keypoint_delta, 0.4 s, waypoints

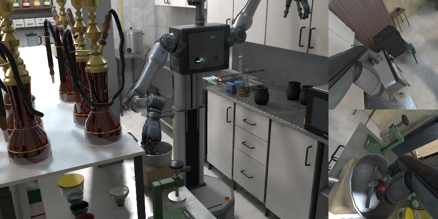R -87 739 1486, -27 96 -3, 12 0 -99, 19, tips 18 31 148, 18 82 149, 8 54 75, -12 51 67, -26 50 61. L 755 187 2124, 0 100 0, -42 0 91, 114, tips 18 13 147, 25 -124 148, 5 -124 149, -15 -125 145, -33 -123 122. Camera 1775, -1 33 94, 100 3 0

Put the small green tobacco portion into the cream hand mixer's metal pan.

R491436533506501510499499494t500493500i500506500m500499505r500499502l500499503 L500500501500500499500500499
